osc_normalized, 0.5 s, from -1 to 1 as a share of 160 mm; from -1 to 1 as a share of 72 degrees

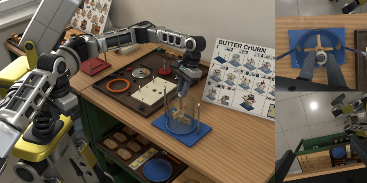R 249 -198 332, 0 0 -100, -91 41 0, 110. L 489 243 188, -20 -22 -96, -75 66 0, 22. Base. Camera 756 -806 970, -33 75 -58, 93 35 -7

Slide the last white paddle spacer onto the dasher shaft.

[0.000, 0.000, 0.000, 0.000, 0.000, 0.000, -1.00, -0.005, -0.014, -0.068, 0.000, 0.000, 0.000, 1.00, 0.000, 0.000, 0.000]
